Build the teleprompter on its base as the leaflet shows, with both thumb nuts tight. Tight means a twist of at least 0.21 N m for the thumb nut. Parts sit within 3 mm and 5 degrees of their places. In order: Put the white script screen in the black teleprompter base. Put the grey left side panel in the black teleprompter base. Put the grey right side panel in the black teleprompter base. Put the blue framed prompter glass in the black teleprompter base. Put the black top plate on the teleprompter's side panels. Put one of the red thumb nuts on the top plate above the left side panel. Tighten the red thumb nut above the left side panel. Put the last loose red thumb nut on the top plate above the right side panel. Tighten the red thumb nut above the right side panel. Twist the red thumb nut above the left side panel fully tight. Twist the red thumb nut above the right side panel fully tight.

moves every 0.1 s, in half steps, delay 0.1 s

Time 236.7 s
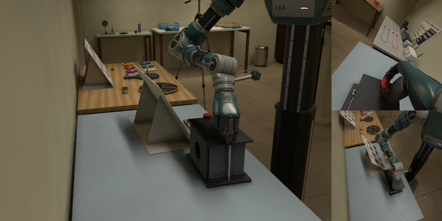C519 R552604480501600500495500400021t514527624i519564626m506562626r490543556l478542551e524552582

R504502506502532502500
hold
hold
hold
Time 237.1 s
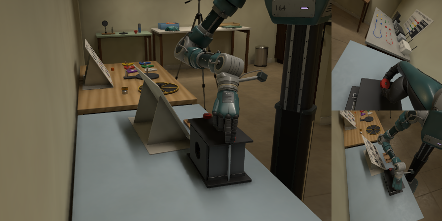C519 R552604480500600500481500402021t512527624i519564626m506562626r490543556l478542551e528555582

R502502506502520500500
R502502506502536500500
R504502506502530500500
R504502506502514500500t509534486i500475490m498481490
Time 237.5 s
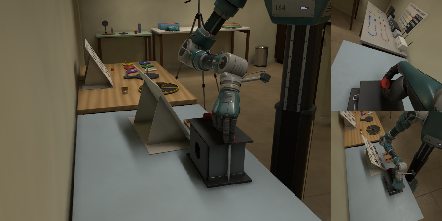C519 R552604480500600499466500406021t510528623i520563626m507563626r490543556l478542551e533559582

hold
hold
R500502506502522502500t510534486i503474489m502483492
R501502508502538502500
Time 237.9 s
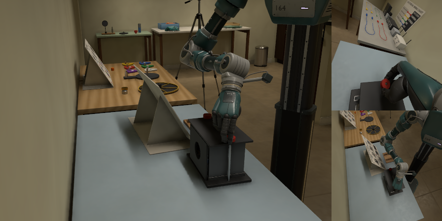C519 R552604480500600499461500408020t512527624i516564626m502561625r490543556l478542551e535560582

R504502506502532500500
R504502506
hold
hold
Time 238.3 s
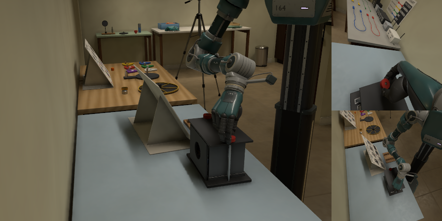C519 R552604480500600499449500414020t511527623i517564626m503561625r490543556l478542551e539563581

R504502506502522500500
R505502508502538500500
R505502508502532500500
hold
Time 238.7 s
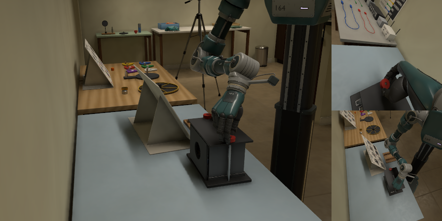C519 R552604480501600499436500423020t510528623i517564626m504561625r490543556l478542551e545566579

hold
R505502508502522500500
R505502508502538500500
R507502508502532500500
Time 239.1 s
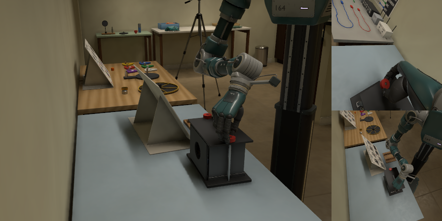C519 R552603480501600499427500432020t509528623i517564626m504561625r490543556l478542551e549568578

hold
hold
R507502508504528500500e527510480
R507502508504550500500e550518466
